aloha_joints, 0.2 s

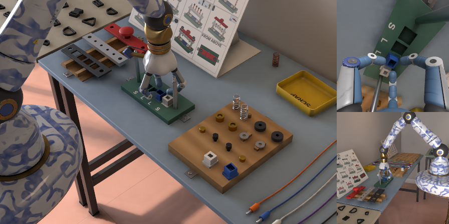R joints 1 39 3 108 -1 34 3, 504 14 32, -1 2 -100, 100 -1 -1, 33, tips 0 -25 132, 22 12 133, -21 12 131. Torso joints 534. Base. Camera -204 -871 988, 47 57 -67, 74 -67 -5
[0.025, 0.674, 0.056, 1.889, -0.024, 0.588, 0.044, 0.23, 0.000, -0.025, 0.132, 0.022, 0.012, 0.133, -0.021, 0.012, 0.131, 0.534, 0.000, 0.000, 0.000]

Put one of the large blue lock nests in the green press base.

[0.025, 0.675, 0.056, 1.888, -0.023, 0.588, 0.044, 0.29, 0.000, -0.027, 0.132, 0.023, 0.013, 0.133, -0.028, 0.016, 0.133, 0.533, 0.000, 0.000, 0.000]
